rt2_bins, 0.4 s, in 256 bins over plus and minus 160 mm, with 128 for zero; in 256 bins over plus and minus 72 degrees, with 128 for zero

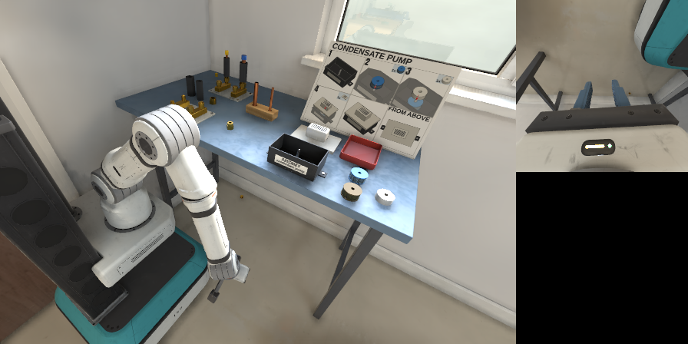R 152 -402 422, 39 9 -92, -21 98 0, 36. Camera -177 -624 1222, 67 36 -64, 54 -84 9

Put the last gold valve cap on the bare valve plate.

0 128 128 99 128 128 128 171
